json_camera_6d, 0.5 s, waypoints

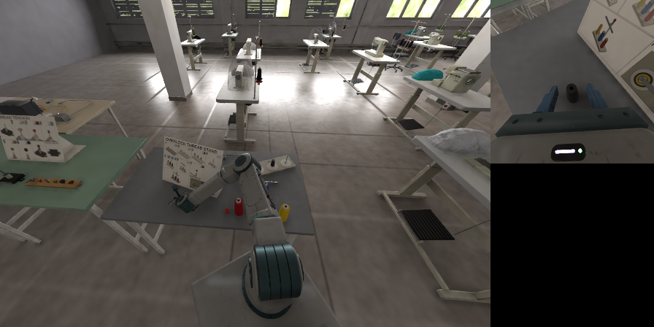R -409 212 967, -58 8 81, 67 -52 53, 56. Base. Head -27 44. Camera 867, 0 -72 -70
{"arm": {"position": [-0.409, 0.212, 0.967], "rotation": [-0.462, -0.853, -0.245, 0.672, -0.516, 0.531], "gripper": 0.056}, "base": [0.000, 0.000, 0.000], "head": [-0.473, 0.770]}

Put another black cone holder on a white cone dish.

{"arm": {"position": [-0.416, 0.216, 0.979], "rotation": [-0.461, -0.853, -0.246, 0.672, -0.516, 0.531], "gripper": 0.056}, "base": [0.000, 0.000, 0.000], "head": [-0.472, 0.770]}
